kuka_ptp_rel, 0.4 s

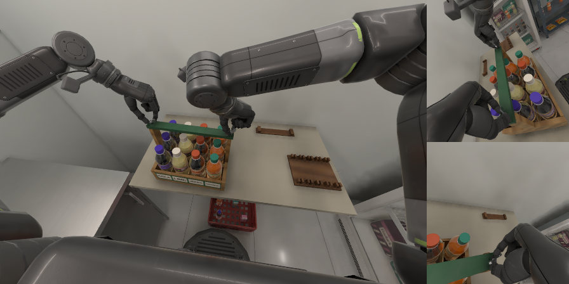R joints 118 7 -102 107 90 -102 135, 391 -4 1165, 0 0 -100, 75 -66 0, 3, tips 13 33 124, 16 60 125, 7 44 73, -10 41 64, -22 39 58. L joints 101 70 -87 103 121 -74 -44, 410 270 1167, 1 0 -100, -22 97 0, 0, tips 26 -37 124, 15 -61 126, 7 -43 72, -10 -40 65, -22 -39 58. Torso joints 396. Head 7 50. Camera 69 12 1483, 64 8 -77, 12 -99 0

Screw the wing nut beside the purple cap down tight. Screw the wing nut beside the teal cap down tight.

R: PTP_REL {A1 4.34, A2 -7.14, A3 -7.50, A4 -11.49, A5 16.38, A6 -1.54, A7 16.85}
R: GRIP(1.7)
L: PTP_REL {A1 -0.02, A2 -0.08, A3 -0.01, A4 0.02, A5 -0.06, A6 0.05, A7 0.08}
L: GRIP(2.5)
